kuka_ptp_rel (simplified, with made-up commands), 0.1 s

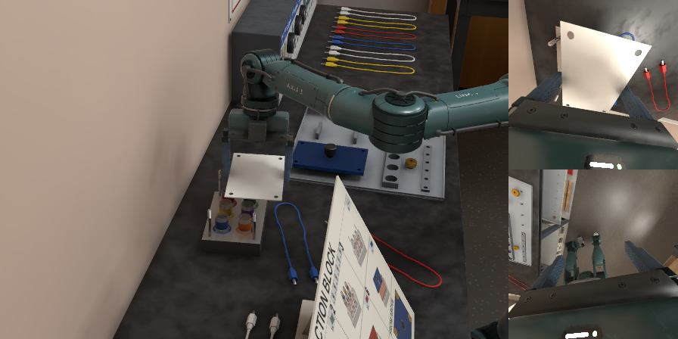R joints 106 40 -69 106 -67 116 -107, 382 -165 327, 0 0 -100, 0 -100 0, 110. L joints 94 95 -94 73 80 -98 -48, 275 690 117, -18 10 -98, -43 -90 -1, 105. Torso joints 407. Base. Camera -882 1143 889, 79 -31 -52, -35 -94 2

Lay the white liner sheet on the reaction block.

L: PTP_REL {A1 -0.04, A2 0.18, A3 -0.02, A4 -0.05, A5 0.04, A6 0.26, A7 -0.47}
L: GRIP(97.7)
